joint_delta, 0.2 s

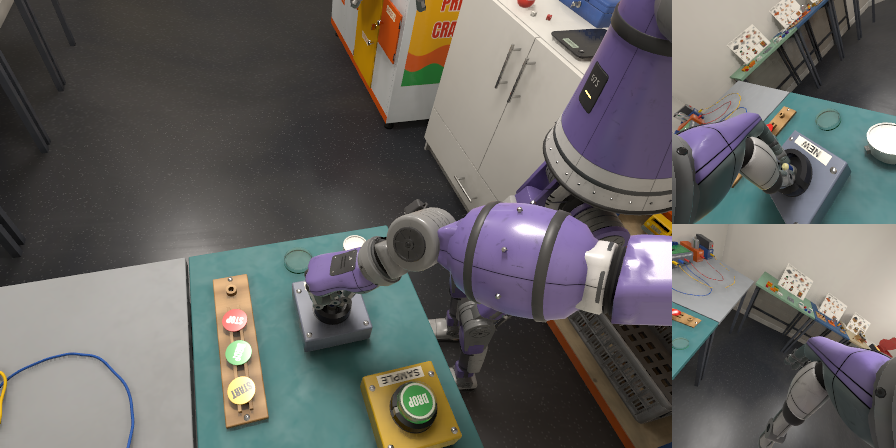R joints 94 49 -66 131 -117 100 -106, 400 -127 341, 0 0 -100, 100 0 0, 96, tips 15 -12 123, 21 106 124, 4 106 125, -13 107 122. L joints 69 66 -88 97 47 -37 45, 476 316 64, -1 0 -100, -99 12 1, 2, tips 15 -33 124, 16 -56 126, 7 -45 62, -11 -43 56. Torso joints 533. Camera 504 661 649, -4 -65 -76, -100 -1 7

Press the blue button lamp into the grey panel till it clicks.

R501500501500500501500500 L499499499499499501501501t500502500i499499500m500500500r500500500
